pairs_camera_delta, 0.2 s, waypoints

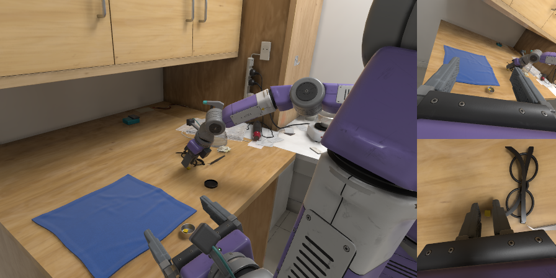R -79 87 1047, -46 65 60, 59 -29 76, 24. L -45 134 439, -54 -29 79, 81 -42 41, 94. Camera 1279, 4 -92 -40

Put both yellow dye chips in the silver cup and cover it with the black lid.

R: position x=-1 y=+7 z=+3 rotation rx=-0.2 ry=+4.6 rz=+2.0 | L: position x=+0 y=+0 z=+0
